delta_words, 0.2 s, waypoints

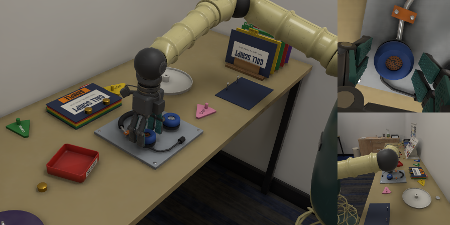R -6 709 970, 1 100 0, 59 0 81, 74. Base. Camera 761, 5 54 84, 100 -9 0

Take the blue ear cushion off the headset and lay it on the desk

R right 1 down 1 tipaway 0 close 25 B500500500
